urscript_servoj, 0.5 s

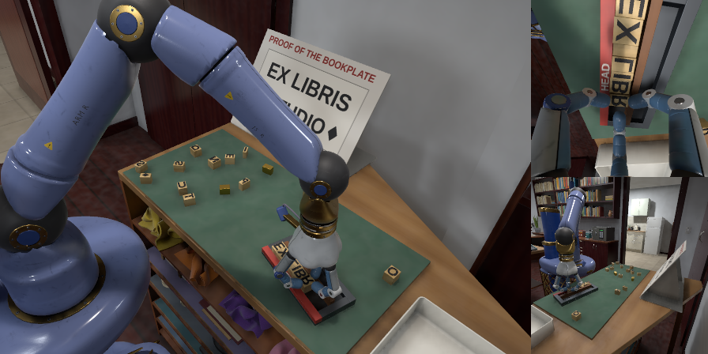R joints 11 33 -33 106 21 46 -21, 419 -279 35, -1 -4 -100, 84 -54 2, 22, tips 0 -23 133, 18 12 133, -12 7 129. Torso joints 452. Base. Camera 55 -555 642, 51 59 -62, 77 -64 4
servoj([0.1903, 0.5735, -0.5752, 1.8529, 0.3685, 0.8016, -0.3704])
rq_move(215)
set_thumb([0.000, -0.023, 0.133])
set_index([0.018, 0.012, 0.133])
set_middle([-0.012, 0.007, 0.129])
set_torso([0.452])
set_base([0.000, 0.000, 0.0000])

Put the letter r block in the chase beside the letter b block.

servoj([0.1776, 0.5478, -0.5888, 1.8469, 0.3497, 0.8309, -0.3559])
rq_move(197)
set_thumb([0.000, -0.028, 0.133])
set_index([0.023, 0.014, 0.133])
set_middle([-0.020, 0.011, 0.131])
set_base([0.000, 0.000, -0.0001])
